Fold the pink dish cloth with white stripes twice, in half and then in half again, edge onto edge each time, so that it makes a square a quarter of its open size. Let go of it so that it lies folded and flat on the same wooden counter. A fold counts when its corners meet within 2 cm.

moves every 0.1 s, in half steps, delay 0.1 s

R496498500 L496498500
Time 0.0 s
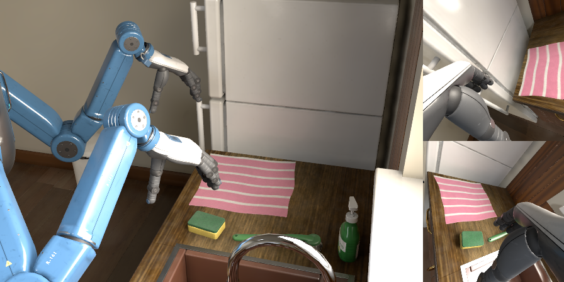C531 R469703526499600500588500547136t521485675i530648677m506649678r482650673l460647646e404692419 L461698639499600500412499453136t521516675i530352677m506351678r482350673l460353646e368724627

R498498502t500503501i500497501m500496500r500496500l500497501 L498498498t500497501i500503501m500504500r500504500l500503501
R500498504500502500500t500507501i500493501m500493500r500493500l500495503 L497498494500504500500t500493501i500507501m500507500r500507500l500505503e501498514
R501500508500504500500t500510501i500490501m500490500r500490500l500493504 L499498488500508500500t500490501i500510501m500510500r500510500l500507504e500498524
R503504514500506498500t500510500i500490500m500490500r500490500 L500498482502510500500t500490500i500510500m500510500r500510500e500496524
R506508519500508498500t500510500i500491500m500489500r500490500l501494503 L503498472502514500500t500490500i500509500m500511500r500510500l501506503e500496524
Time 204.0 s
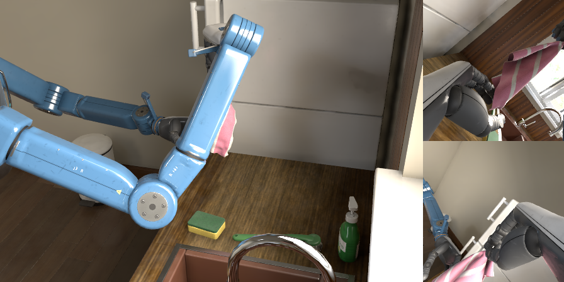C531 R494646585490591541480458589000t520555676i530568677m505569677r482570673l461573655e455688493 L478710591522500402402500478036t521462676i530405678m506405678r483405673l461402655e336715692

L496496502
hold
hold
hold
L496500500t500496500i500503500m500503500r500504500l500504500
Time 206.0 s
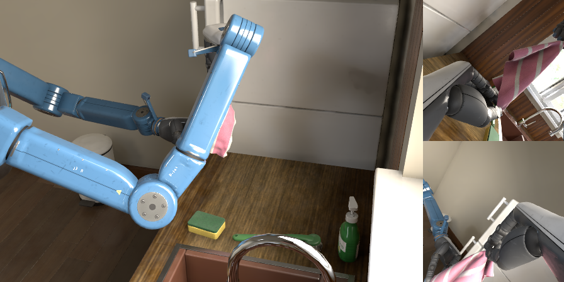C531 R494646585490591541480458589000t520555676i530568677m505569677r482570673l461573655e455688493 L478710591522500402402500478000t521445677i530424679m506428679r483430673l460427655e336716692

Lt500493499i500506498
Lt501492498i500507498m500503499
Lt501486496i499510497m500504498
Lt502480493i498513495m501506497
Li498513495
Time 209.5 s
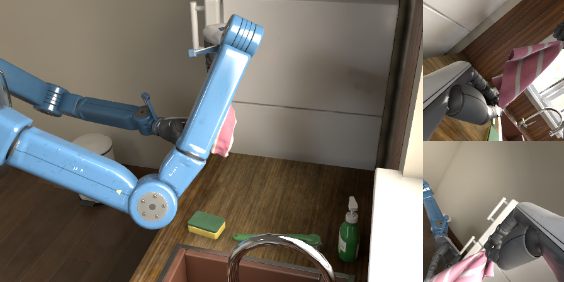C531 R494646585490591541480458589000t520555676i530568677m505569677r482570673l461573655e455688493 L478710591522500402402500478000t521444678i530425679m506430679r483430673l460427655e336716692

hold
hold
hold
hold
hold
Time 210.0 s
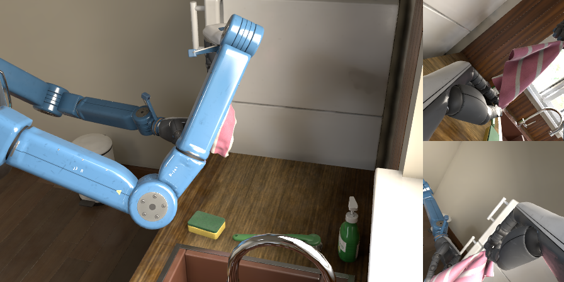C531 R494646585490591541480458589000t520555676i530568677m505569677r482570673l461573655e455688493 L478710591522500402402500478000t521444678i530425679m506430679r483430673l460427655e336716692

hold
hold
hold
hold
hold
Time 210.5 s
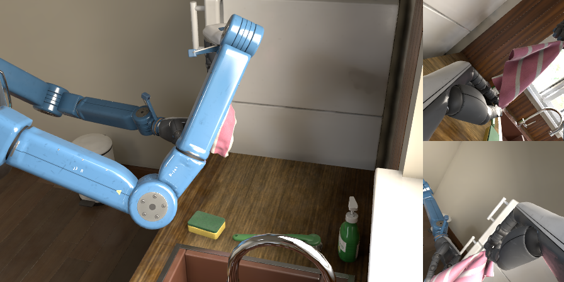C531 R494646585490591541480458589000t520555676i530568677m505569677r482570673l461573655e455688493 L478710591522500402402500478000t521444678i530425679m506430679r483430673l460427655e336716692

hold
hold
hold
hold
hold
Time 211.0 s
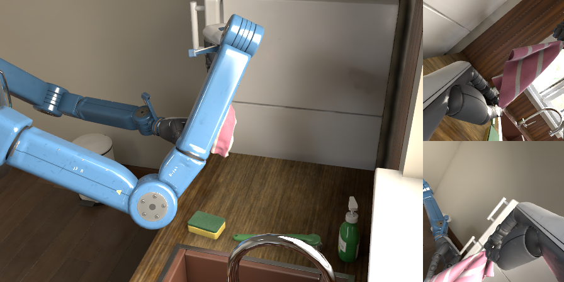C531 R494646585490591541480458589000t520555676i530568677m505569677r482570673l461573655e455688493 L478710591522500402402500478000t521444678i530425679m506430679r483430673l460427655e336716692

hold
hold
hold
hold
hold
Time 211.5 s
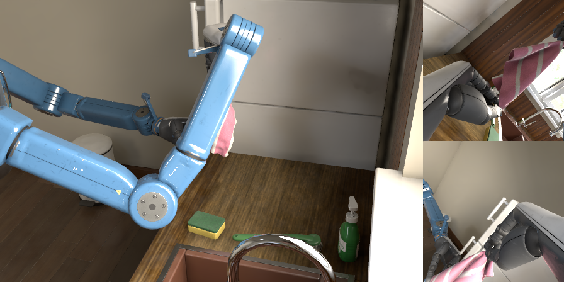C531 R494646585490591541480458589000t520555676i530568677m505569677r482570673l461573655e455688493 L478710591522500402402500478000t521444678i530425679m506430679r483430673l460427655e336716692

hold
hold
hold
hold
hold
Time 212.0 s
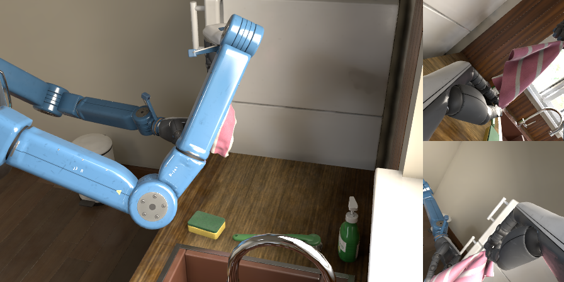C531 R494646585490591541480458589000t520555676i530568677m505569677r482570673l461573655e455688493 L478710591522500402402500478000t521444678i530425679m506430679r483430673l460427655e336716692

hold
R496496496 L496492504504502500500
R493496491500502498500 L497486506506502501500
R490498481500504498500 L497474514512504501500
R487498473500506500500 L496466519518504502500
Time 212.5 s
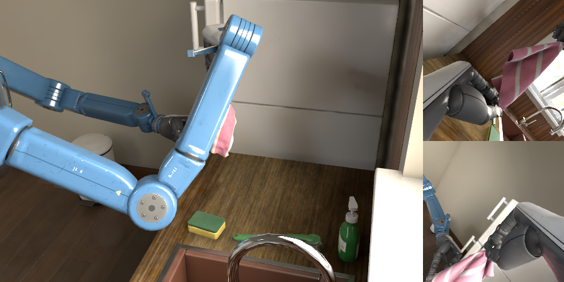C531 R494646582492591541481458589000t520555676i530568677m505569677r482570673l461573655e455689491 L478708592520505402402500480000t521444678i530425679m506430679r483430673l460427655e339709697

R489498467500506500500 L496456522522506504500
R489498467498506500500 L498456524522506504500e542378562
R489500469498508500500 L498454522524508504500e535392545
R489500467498508500500 L500450522526508503500e532394535
R488502465498508500500 L502442522530508503500e528406523
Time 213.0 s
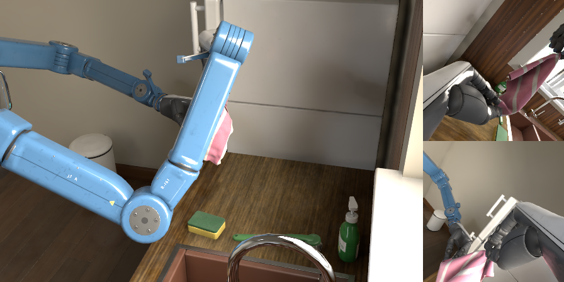C531 R492647573495591541488459590000t520555676i530568677m505569677r482570673l461573655e452691482 L479697599515524404401501485000t521444678i530425679m506430679r483430673l460427655e348675714

R486504465500508500500 L504440520533510505500e527420513
R488504465498510500500 L508432517535510505500e533416507
R491508467498512500500 L513426513539510504500e540408500
R493512471498512500500 L519422510538512502500e547410489
R495518472496512500500 L521422508536512500500
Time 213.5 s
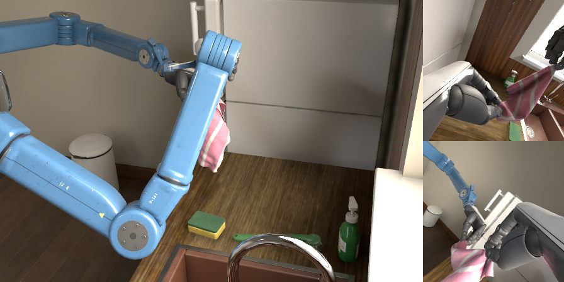C531 R490649564499591541497459591000t520555676i530568677m505569677r482570673l461573655e447695473 L482681604506554416400500493000t521444678i530425679m506430679r483430673l460427655e356650717

R497524474496512500500 L523422508536512498500
R496530478496510500500 L525422506536512498500
R494534481498510500500 L525422506536514498500
R497538486498512500500 L521424504536514498500e548416459
R495538490496512500500 L516428500536512498500
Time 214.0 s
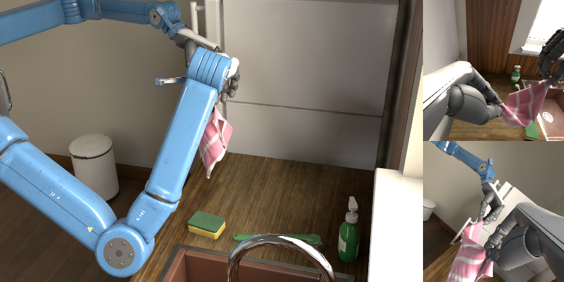C531 R491659558503592539508461592000t520555676i530568677m505569677r482570673l461573655e439701466 L488662606497578438400501506000t521444678i530425679m506430679r483430673l460427655e368628710

R496536498496512498500 L514430497534512497500
R497534506498512498500 L512434497532514495500
R502534516500512500500 L510436495529514493500
R505536526500512500500 L509438493527514493500
R505538532500512500500e484528520 L509440489525514493500e531446451
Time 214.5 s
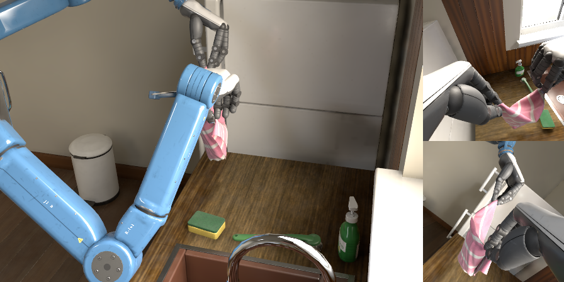C531 R492669560507593537518463591000t520556676i530568677m505569677r482570673l461573655e433707464 L492646606494593463402501518000t521444678i530425679m506430679r483430673l460427655e376611699

R506536536500512498500e486528525 L507444487526514495500e527448451
R506532538500510498500 L505450487524512496500e525458453
R505524534500508498500 L503462490518510496500e520470462
R503516528500506498500 L501472492514508497500
R500510520500504498500 L498482496508504497500
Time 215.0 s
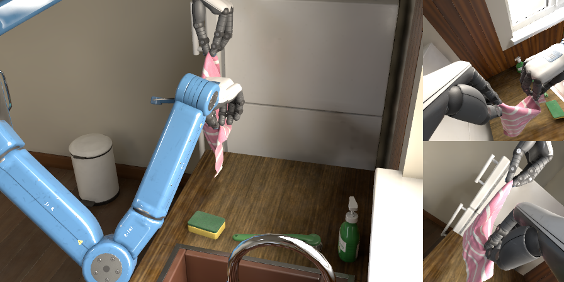C531 R494678569510593535526463589000t520556676i530568677m505569677r482570673l461573655e430712469 L494635604494598482404500529000t521444678i530425679m506430679r483430673l460427655e381599689

R499504512 L498488498504502498500
hold
R496498502502502500500 L496496500
hold
hold
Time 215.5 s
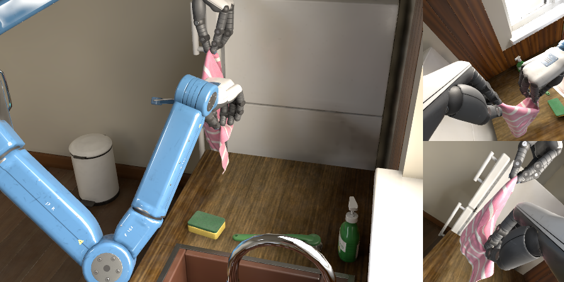C531 R495679570511593536528463589000t520556676i530568677m505569677r482570673l461573655e430713469 L494633603495598483405500530000t521444678i530425679m506430679r483430673l460427655e381598688

hold
hold
hold
hold
hold
